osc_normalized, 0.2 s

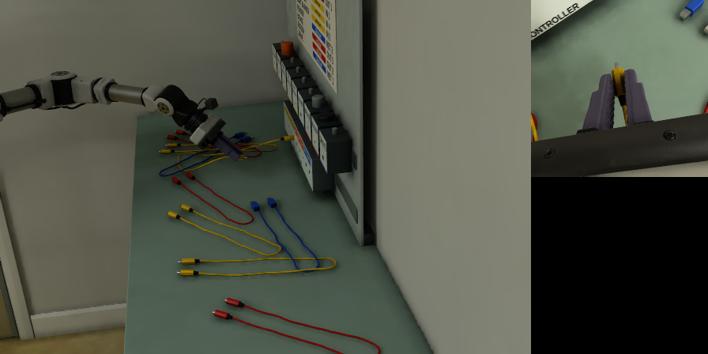R 897 -303 76, 52 -56 -64, -73 -68 0, 13. Base. Camera 85 -1923 871, 44 79 -43, 86 -51 -6

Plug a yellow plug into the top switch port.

[0.040, 0.030, 0.125, 0.000, 0.003, 0.027, 1.00, 0.000, 0.000, 0.000]
